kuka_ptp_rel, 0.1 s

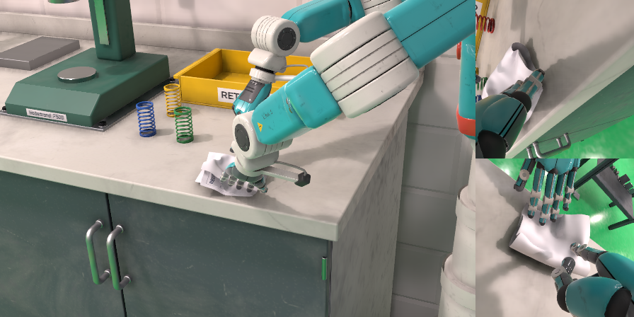R joints 69 3 -85 61 70 -56 -7, 374 67 900, -9 -19 -98, 43 88 -21, 0, tips 21 55 58, 17 91 68, 3 27 42, -7 24 39, -14 25 36. L joints 70 64 -107 94 76 -23 -37, 337 226 855, 20 27 -94, -41 90 17, 19, tips 37 -69 49, 19 -94 64, 3 -101 66, -11 -97 63, -26 -82 55. Torso joints 428. Camera 6 912 1324, 39 -80 -45, -91 -42 -4

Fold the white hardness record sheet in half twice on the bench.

L: GRIP(16.2)
